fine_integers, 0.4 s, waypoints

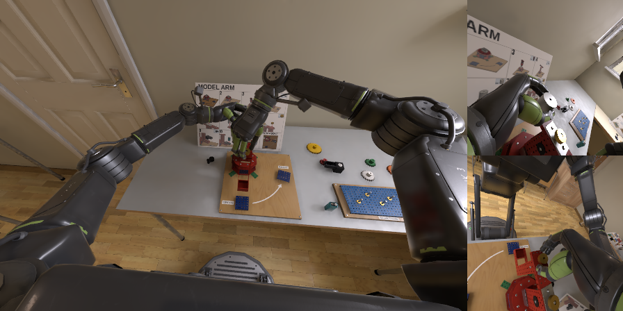R 434 -8 1018, -3 3 -100, -75 66 4, 30, tips 15 25 124, 24 69 125, 7 69 125, -10 40 66, -21 39 60. L 595 -7 1019, -33 -91 -24, -94 34 0, 32, tips 16 -23 124, 23 -70 125, 6 -70 125, -10 -43 56, -22 -42 51. Base. Head 5 50. Camera 101 7 1395, 63 5 -77, 8 -100 0
43356,-842,101827,12949,-28480,-643,2952,1471,2457,12412,2373,6900,12541,677,6919,12519,-1014,4038,6609,-2115,3934,5952,59506,-655,101913,10918,-15587,8531,3187,1553,-2320,12423,2341,-7014,12506,621,-7000,12517,-1006,-4316,5584,-2183,-4190,5121,0,0,0,835,8799

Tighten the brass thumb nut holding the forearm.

43301,-749,101700,23742,-20646,-514,2949,1427,2400,12413,2348,6962,12541,676,6928,12520,-1014,4007,6536,-2160,3925,5960,59468,-597,101944,10906,-15591,8535,1730,1712,-4366,11909,2253,-6152,12328,596,-6188,12275,-1018,-4346,5561,-2118,-4111,5203,18,1,-3,809,8802
